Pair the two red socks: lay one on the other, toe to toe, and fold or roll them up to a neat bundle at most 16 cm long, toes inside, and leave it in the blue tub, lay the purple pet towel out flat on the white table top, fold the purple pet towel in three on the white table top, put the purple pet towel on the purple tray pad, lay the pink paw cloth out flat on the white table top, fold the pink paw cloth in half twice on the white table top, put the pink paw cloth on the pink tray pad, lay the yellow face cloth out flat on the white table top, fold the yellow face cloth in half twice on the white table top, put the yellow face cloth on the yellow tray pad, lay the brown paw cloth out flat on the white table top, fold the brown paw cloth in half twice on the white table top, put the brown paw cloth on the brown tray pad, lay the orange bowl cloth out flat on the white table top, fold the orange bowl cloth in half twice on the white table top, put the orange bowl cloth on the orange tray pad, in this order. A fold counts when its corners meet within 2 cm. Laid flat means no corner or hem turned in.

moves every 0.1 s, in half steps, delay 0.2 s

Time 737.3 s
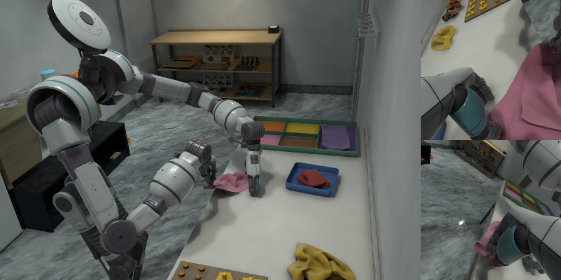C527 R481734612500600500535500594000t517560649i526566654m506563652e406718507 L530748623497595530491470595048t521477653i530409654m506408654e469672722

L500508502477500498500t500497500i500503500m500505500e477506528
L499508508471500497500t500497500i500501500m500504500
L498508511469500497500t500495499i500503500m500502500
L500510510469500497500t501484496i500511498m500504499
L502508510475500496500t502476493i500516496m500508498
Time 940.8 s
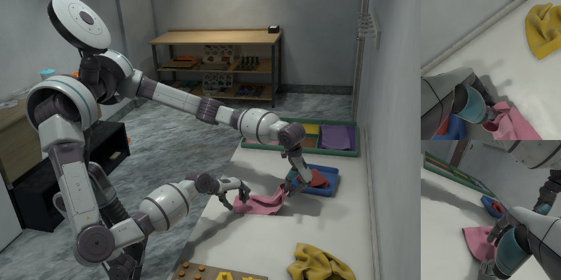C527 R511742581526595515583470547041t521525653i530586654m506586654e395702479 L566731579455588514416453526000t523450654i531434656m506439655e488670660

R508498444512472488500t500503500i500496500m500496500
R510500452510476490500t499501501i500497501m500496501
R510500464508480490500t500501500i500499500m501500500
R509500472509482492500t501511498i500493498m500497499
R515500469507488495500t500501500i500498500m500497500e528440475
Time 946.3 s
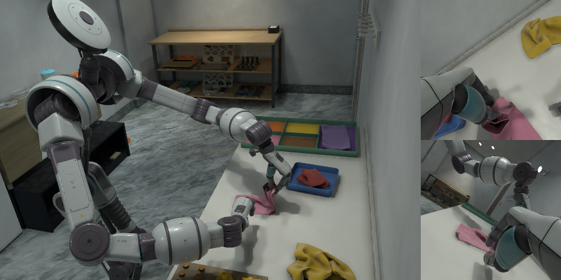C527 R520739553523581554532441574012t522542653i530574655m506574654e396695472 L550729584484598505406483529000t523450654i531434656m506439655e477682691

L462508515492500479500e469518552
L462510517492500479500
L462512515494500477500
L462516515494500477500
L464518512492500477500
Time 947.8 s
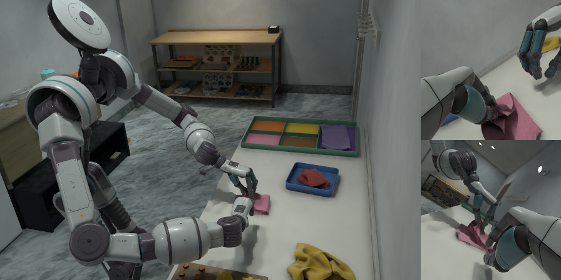C527 R520740553523581554532441574012t522542653i530574655m506574654e396695472 L525739592537592489412539528000t523450654i531434656m506439655e449700718

hold
hold
hold
L504494501500506502500
L509488503501512504500
L515480503503520506500e527456524
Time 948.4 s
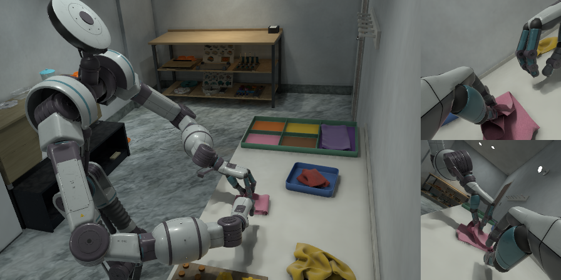C527 R520740553523581554532441574012t522542653i530574655m506574654e396695472 L524740592538592488413540528000t523450654i531434656m506439655e448699718

L517480503504524510500
L519478505504528511500
L515482505504532511500
L514484508504534510500
L510490508503536506500
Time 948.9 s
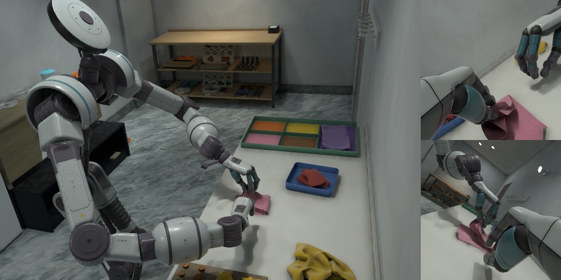C527 R520740553523581554532441574012t522542653i530574655m506574654e396695472 L527736593529594485418533546000t523450654i531434656m506439655e456687725

L508494511501536504500
L508494511501536504500e529430525
L510494510501536506500
L510494508503536506500
L506496509503536504500
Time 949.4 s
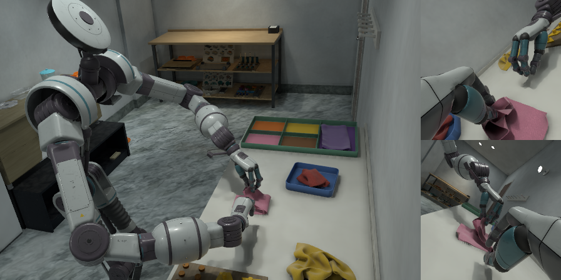C527 R520740553523581554532441574012t522542653i530574655m506574654e396695472 L529733594520596480435528571000t522450654i531434656m506439655e463670731

L506496511503534504500
R500500500 L506498511501532504500
L506498509501530504500
L505500507503524504500
L505498503503518504500e526452485
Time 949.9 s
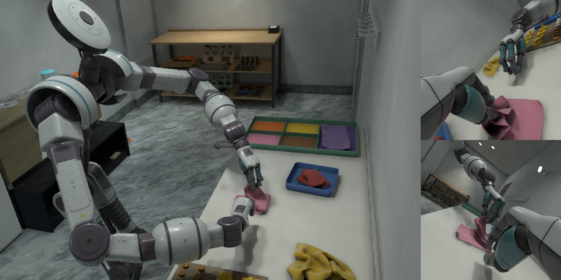C527 R520739553523581554532441574012t522542653i530574655m506574654e396695472 L531733597512597478459525588000t522450654i531434656m506439655e472651731

L500500502
L502498502500504502500
hold
L500500500
hold
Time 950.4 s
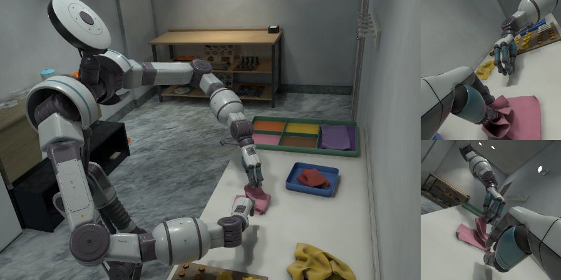C527 R520740553523581554532441574012t522542653i530574655m506574654e396695472 L531732598508597478468524592000t522450654i531434656m506439655e475645730

hold
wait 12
L496504501
L490506502500502500500
L486510502
L484514503500504500500
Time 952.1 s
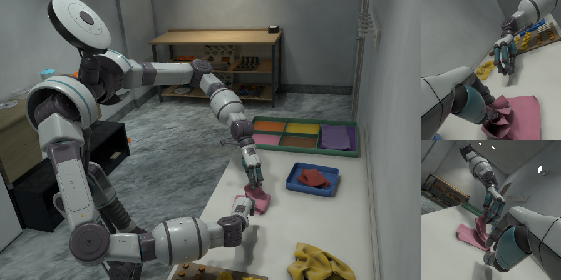C527 R520740553523581554532441574012t522542653i530574655m506574654e396695472 L531733598507597478468524592000t522450654i531434656m506439655e475645730

L482518503500504500500
L482518503500504500500
L482518501
L482518499500500500500
L481520495500498500500e498506498
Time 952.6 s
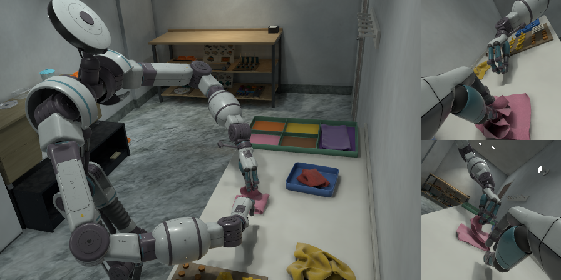C527 R520740553523581554532441574012t522542653i530574655m506574654e396695472 L526737598507597477471524593000t522450654i531434656m506439655e473647731

L483520493
L484518493500498500500
L487518494500496500500
L489514494
L491512495
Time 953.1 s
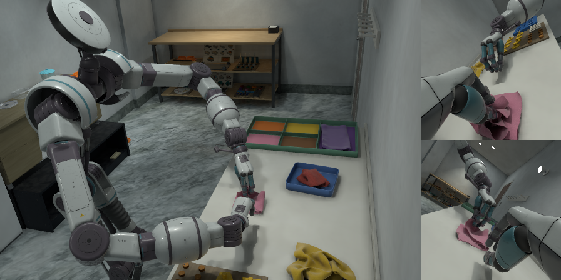C527 R520740553523581554532441574012t522542653i530574655m506574654e396695473 L522741597507597478470523593000t522450654i531434656m506439655e473649730

hold
hold
hold
hold
R500500498 L499502496500494500500
R499500496 L497502492498488498500
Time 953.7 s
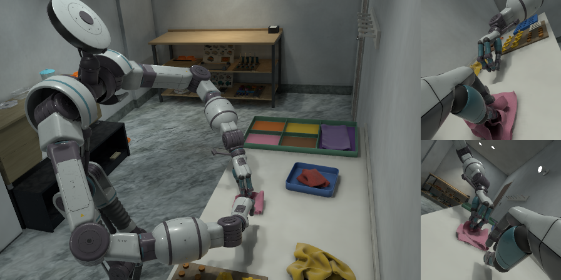C527 R520740553523581554532441574012t522542653i530574655m506574654e396695473 L520744596507597478469524592000t522450654i531434656m506439655e472653730

R499500494 L494502489496480499500
R499500494 L496500489495476497500
R499500492e501494494 L496502487495472497500
R499500492 L495502485495470495500
R499500492 L495502485495468495500e452582492
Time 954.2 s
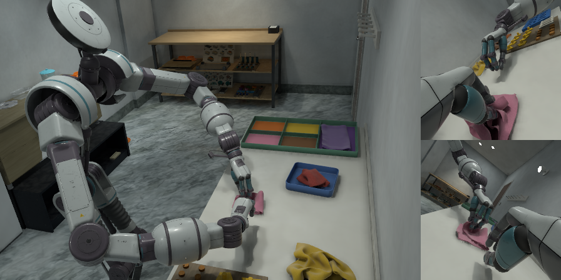C527 R519740551523581554532441574012t522542653i530574655m506574654e396694472 L520744594512597477456526586000t522450654i531434656m506439655e463668732

R497500494 L495500485495468495500
R499500492 L496500487495468495500
R499500492 L494502487497468494500
R499500492 L493502485499468492500
R499500494 L493502485499468492500
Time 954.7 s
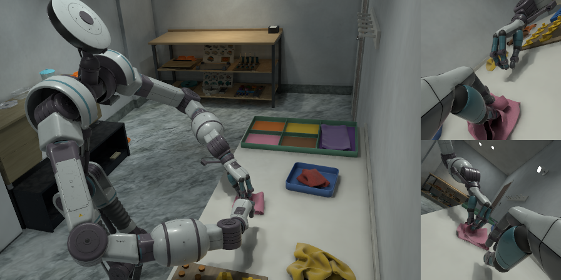C527 R519740550523581554532441574012t522542653i530574655m506574654e396694471 L519744591520595477436530571000t522450654i531434656m506439655e454684730

R499500494 L494502487497468492500
R499500494 L494500487497468492500
R499500494 L492502487499468494500e470556457
R499502494 L492502487499468494500
R501500494 L494502489499470494500
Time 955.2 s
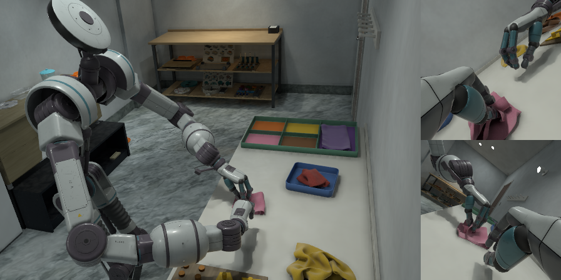C527 R519739548523581554532441574012t522542653i530574655m506574654e395694471 L518744588531593482419536547000t522450654i531434656m506439655e443703719

L492502489499472494500
R500498498 L494500491499478494500
R500500498 L495500493499484496500e491522471
R500500498 L497502496500490498500
hold
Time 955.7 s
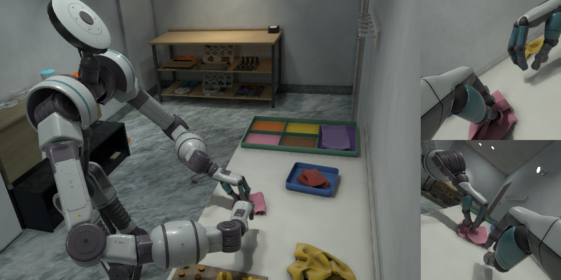C527 R519739547523581554532441574012t522542653i530574655m506574654e395694470 L517745586538592488412540526000t522450654i531434656m506439655e437713709

hold
hold
hold
L500500500501498504500
L502502498501496508500
L504502497504492511500
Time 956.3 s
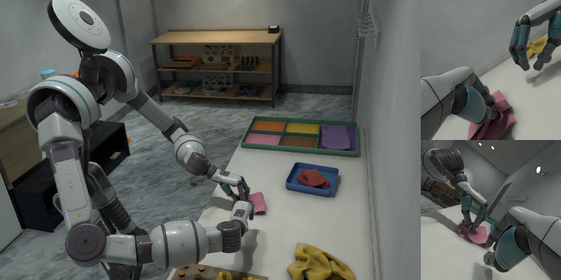C527 R519739546523581554532441574012t522542653i530574655m506574654e395694470 L517745586538592490411540523000t522450654i531434656m506439655e437714708

L504502499504488513500
L504502499503486516500
L504502499503488516500
L502502500504490511500
L502500498503492508500
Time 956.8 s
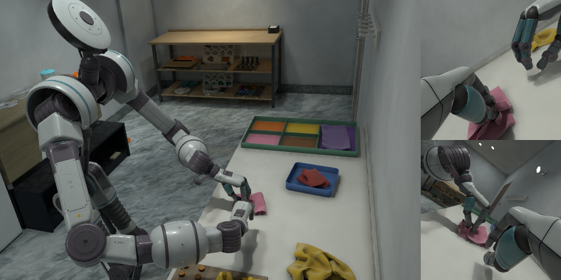C527 R519739546523581554532441574012t522542653i530574655m506574654e395694470 L517746586527596495405528515000t523450654i531434656m506439655e439715702

L500500500t502474489i498518492m500505496
L496500501500498502500t500486495i498510496m500502498
L494502501t499500499i498498499m500495500
L494502501t498499499i498503498m500497500
L494502501t499502499i498500498m500494500
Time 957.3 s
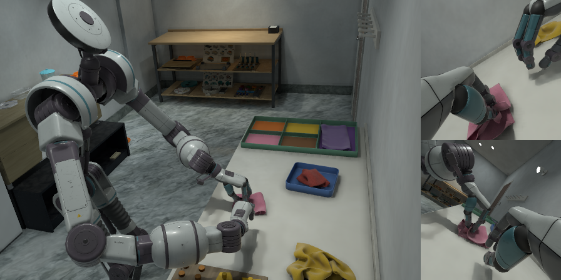C527 R519739546523581554532441574012t522542653i530574655m506574654e395694470 L517746586524597497404524512000t522450654i531432656m506437654e440716699

L494502501t499500499i499503498
L494502501t500503499i499499498m500494500
L494502501m500498501e503496504
L494502501t501506499i500495499m500496500
L496500501t500508500i500492500m500494500
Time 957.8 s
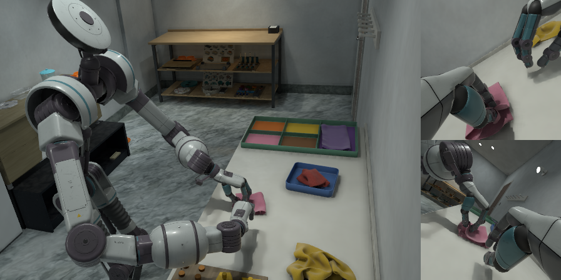C527 R519739546523581554532441574012t522542653i530574655m506574654e395694470 L515747586524597497404524512002t521453653i529432653m506430654e439716700

Lt500510501i501490501m500491500
Lt500508501i501492501m500492500
R500500500
Li500498501
Lm500499500
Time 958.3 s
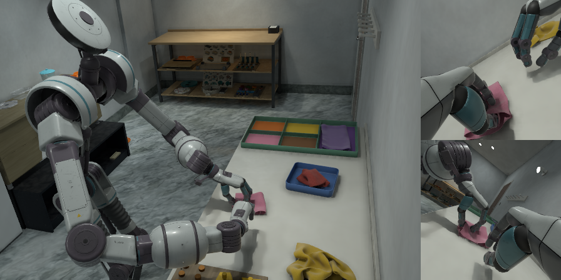C527 R519739546523581554532441574012t522542653i530574655m506574654e395694470 L515747586524597497404524512023t521464653i530420654m506420654e439716700

hold
L498500500m500499500
L494500501
L488500500t500501500i500499500m500499500
L480500501
L474500503t500502500i500498500m500499500
L470498505m500499500
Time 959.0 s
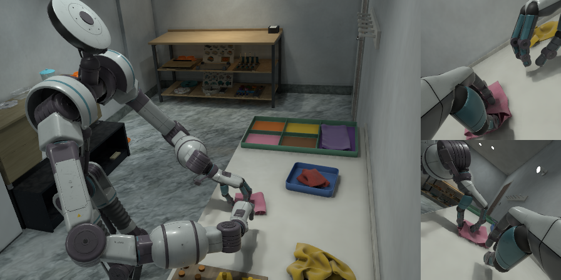C527 R519740546523581554532441574012t522542653i530574655m506574654e395694470 L513746586524597497404524512026t521465653i530419655m506419654e438716701

L468496506m500499500
L471492507m500499500
L471490509t500501500i500499500m500499500e494498513
L477486510500504502500m500499500
L483484509501508504500i500499500m500499500
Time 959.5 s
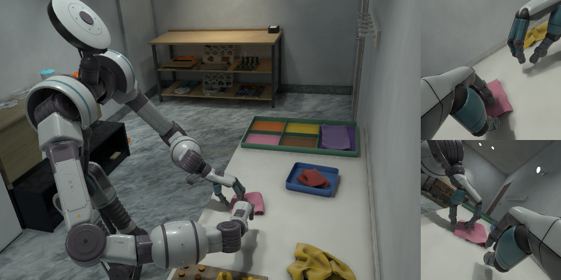C527 R519740546523581554532441574012t522542653i530574655m506574654e395694470 L505745588524597497404524512029t521467653i530417655m506417654e435717703

L488480510501510504500t500502500i500498500m500498500
L488476512501512504500i500499500m500499500
L492472514501512504500t501502500i500498500m500498500
L496470513500510502500
L500476510500508502500t500501500
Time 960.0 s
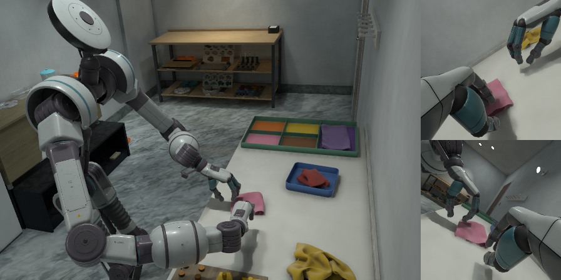C527 R519740546523581554532441574012t522542653i530574655m506574654e395694470 L501740590522598496405522520033t521469653i530415655m505415654e436714710

L501482508500506502500t500501500
L501490506500504502500
hold
hold
hold
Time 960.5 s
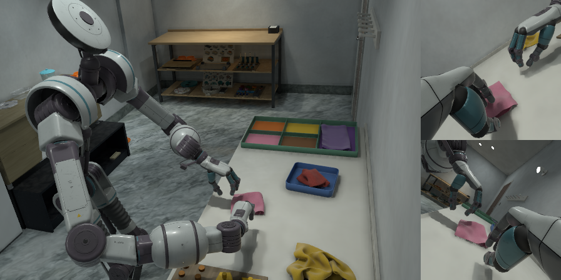C527 R519740546523581554532441574012t522542653i530574655m506574654e395694470 L501735593520598495406520526035t521470653i530414655m505414654e437711713

L510500500499500494500t500498500i500502500
L520502500496502487500t500493499i500506499m500502500
L529504501495502481500t500497500i500504500m500503500e491494518
L537504502492502475500t500497500i500503500m500501500
L543504503491502469500t501489498i500508498m500504499
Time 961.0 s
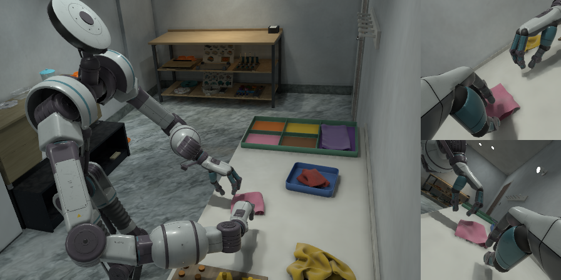C527 R519740546523581554532441574012t522542653i530574655m506574654e395694470 L503735592525596493407526526030t521466653i530418655m505415654e437711714

L541510503490504467500t500499500i500503500m500503500
L539510501490502465500t500498500i500504500m500504500
L539510501490500465500t499501501i500501501m500504500e473512507
L536516500490500467500i500504500m500504500
L536520500490498467500t500497500i500504500m500504500
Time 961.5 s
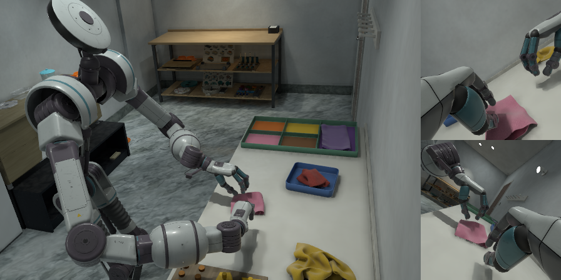C527 R519740546523581554532441574012t522542653i530574655m506574654e395694470 L516737593553583485420555524020t522462653i530424654m505420654e430712718

L531526501490498467500t500496500m500504500
L526526499491498469500i500503500m500504500
L520522500492498475500t500497500m500504500
L514516500495498483500m500501500
L508510499498498490500t501490497i500507498m500503499
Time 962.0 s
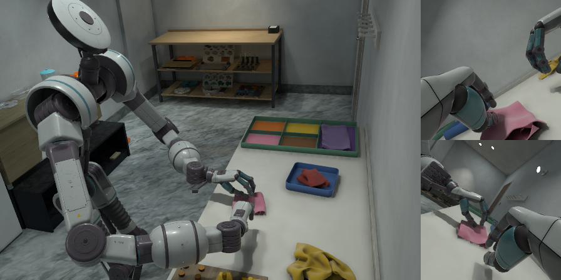C527 R519739546523581554532441574012t522542653i530574655m506574654e395694470 L525741592573565480437576518010t522458653i530429655m506427654e422718714

Lt500500501i499500500m500501500
Lt500501500i500501500m501500500
Lt500495499i500504499m500502500
Lt500501501i500498501m500500501
Lt500496499i500502499m500501500
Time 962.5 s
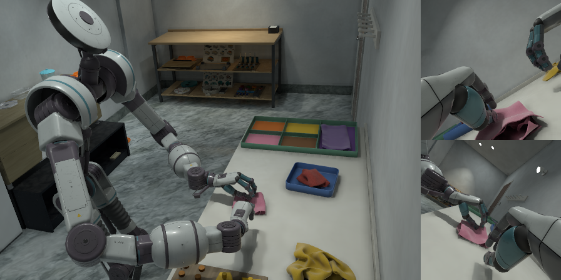C527 R519740546523581554532441574012t522542653i530574655m506574654e395694470 L526742592576562480440578517004t522454652i530432654m506428654e421719713

Lt499504501i500496501
hold
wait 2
L490498500500502502500t500502500i500497500m500497500
L480494500501502504500e500494514
L467492500501504506500t500505500i500494500m500494500
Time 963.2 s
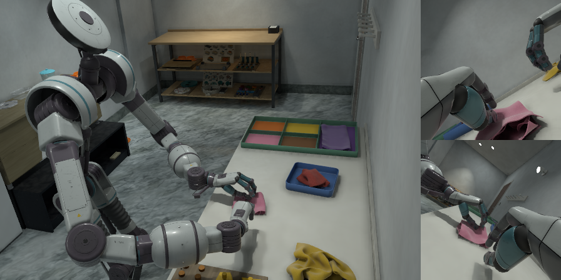C527 R519740546523581554532441574012t522542653i530574655m506574654e395694470 L526742592575562480440578517006t521455653i530429655m506429654e421719713

L461492497501504506500t500502500i500498500m500498500
L455494496501504508500t500505500i500496500m500496500
L450496494501504508500t500502500i500498500m500499500
L448496493503504506500t500506500i500495500m500495500e488496514
L448498491503504506500t500502500i500498500m500498500
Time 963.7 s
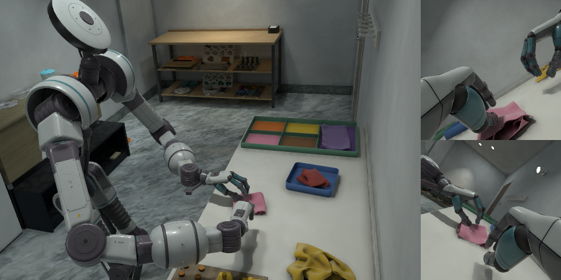C527 R519739546523581554532441574012t522542653i530574655m506574654e395694470 L515741591571567478436574520017t521461653i530423654m506423654e418718717

L460500493501504504500t500505500i500495500m500495500
L473506497501504504500t501507500i500493500m500494500
L486514498t501510500i500490500m500491500
L494520499t500509500i500492500m500492500
L498516500
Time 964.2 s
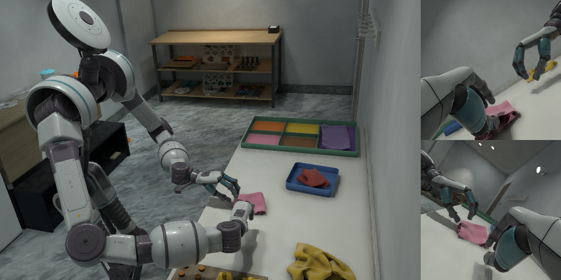C527 R519739546523581554532441574012t522542653i530574655m506574654e395694470 L505742590568570477434572523034t521469653i530415654m506415654e415718719

hold
hold
hold
L504502499
L508502499
L510500496
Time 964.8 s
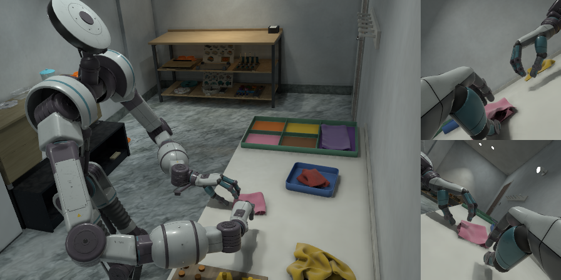C527 R519739546523581554532441574012t522542653i530574655m506574654e395694470 L505744590568570477434572523044t521475653i530410654m506410654e415719719

L511500496
L513500496e514498498
L516500497
L516498497
L515500495
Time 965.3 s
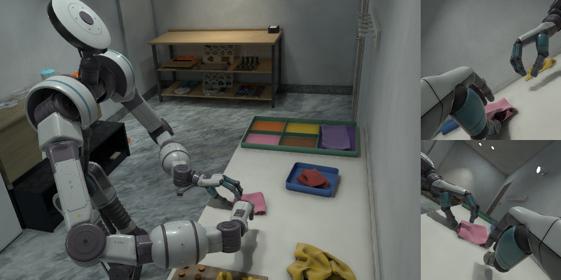C527 R519740546523581554532441574012t522542653i530574655m506574654e395694470 L508744589568570477434572523044t521475653i530410654m506410654e416719718

L513500496
L514500498
L514500498
L513500496
L511500496
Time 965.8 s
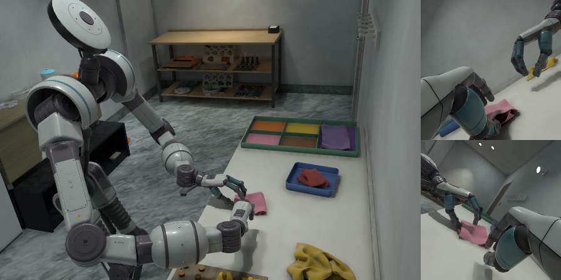C527 R519739546523581554532441574012t522542653i530574655m506574654e395694470 L512744588568570477434572523044t521475653i530410654m506410654e419719716

L508498497
L504500499
hold
hold
hold
L500500498
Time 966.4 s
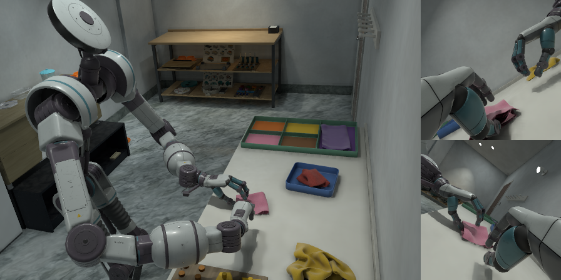C527 R519740546523581554532441574012t522542653i530574655m506574654e395694470 L514744588568570477434572523044t521475653i530410654m506410654e420719715

L499500496
L499500492
L499500492
L498500490
L498500490
L498500490e507500493
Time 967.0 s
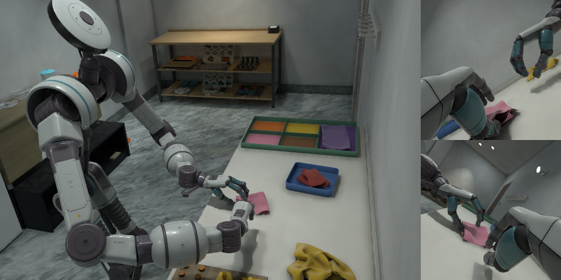C527 R519740546523581554532441574012t522542653i530574655m506574654e395694470 L514744586568570477434572523044t521475653i530410654m506410654e420720714

L498500490
L498500490
L496502489
L496500489
L496500489
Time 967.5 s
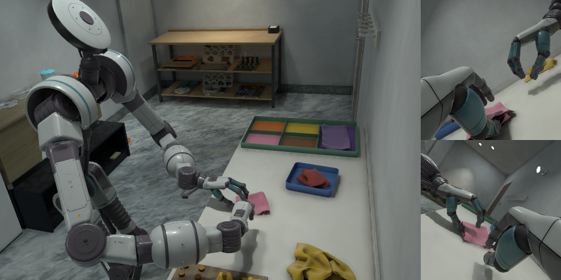C527 R519740546523581554532441574012t522542653i530574655m506574654e395694470 L513744583568570477434572523044t521475653i530410654m506410654e421720711

L496500490
L496500490
L496500490
L494500491
L494500491
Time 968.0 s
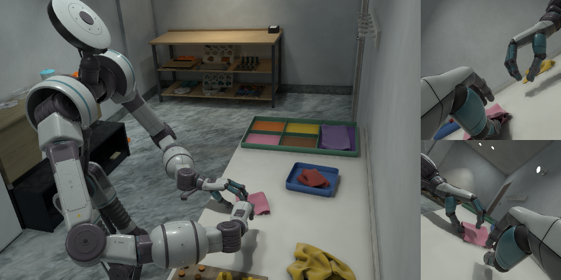C527 R519740546523581554532441574012t522542653i530574655m506574654e395694470 L512744580568570477434572523044t521475653i530410654m506410654e420722709

L494500491
L495500493
hold
hold
L500502500
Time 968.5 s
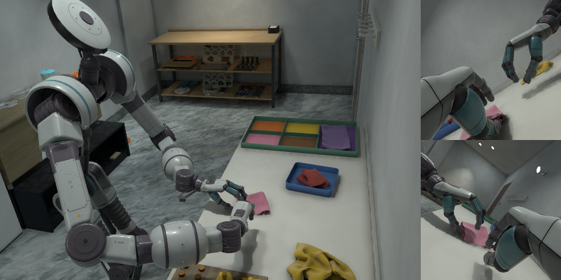C527 R519740546523581554532441574012t522542653i530574655m506574654e395694470 L511744579568570477434572523044t521475653i530410654m506410654e420723708

hold
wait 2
L495496505
L490494510
L489494516
L494494521e500488524
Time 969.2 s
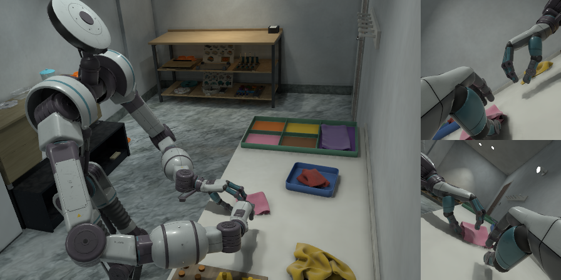C527 R519740546523581554532441574012t522542653i530574655m506574654e395694470 L510744579568570477434572523044t521475653i530410654m506410654e419722709

L501494530
L508496535
L510500533
L511498529
L512498522
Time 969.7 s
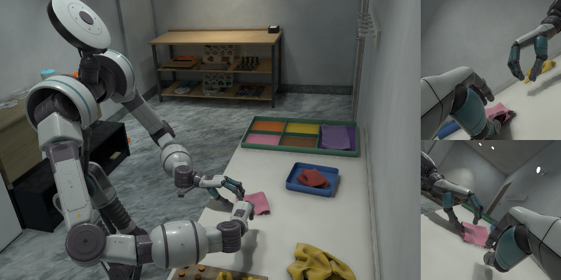C527 R519740546523581554532441574012t522542653i530574655m506574654e395694470 L510743586568570477434572523044t521475653i530410654m506410654e418719716

L511500514
L507500507
hold
hold
hold
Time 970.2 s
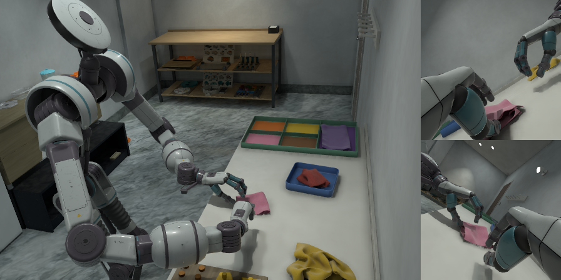C527 R519740546523581554532441574012t522542653i530574655m506574654e395694470 L512742590568570477434572523044t521475653i530410654m506410654e418718718

L499502496
L497502492
L496500487500498500500e504506487
L495500483
L495500483500498500500
L495500483500498500500
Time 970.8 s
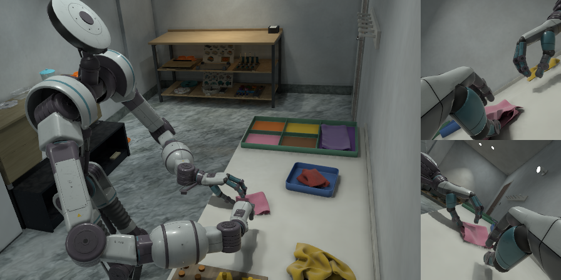C527 R519740546523581554532441574012t522542653i530574655m506574654e395694470 L512742588568570477434572522044t521475653i530410654m506410654e419719716

L496500487500496500500
L498500488
L500500490500498500500
L505500493
L509502494
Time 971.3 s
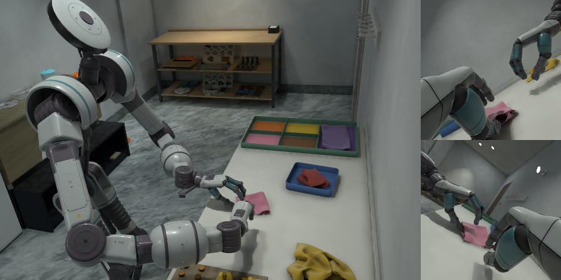C527 R519740546523581554532441574012t522542653i530574655m506574654e395694470 L511743585568570479433572521044t521475653i530410654m506410654e418721711

L513500496
L513500496
L512500498
hold
L502500500
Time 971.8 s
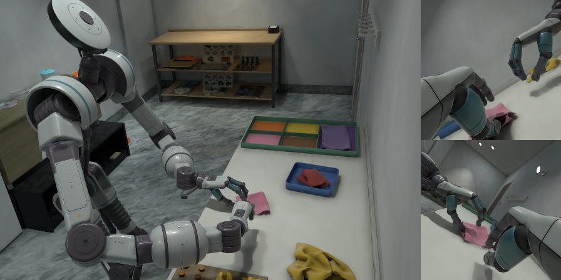C527 R519740546523581554532441574012t522542653i530574655m506574654e395694470 L514743583568570479433572521044t521475653i530410654m506410654e420722710

hold
hold
L502500500
Le508498501
L504500499
L506500499
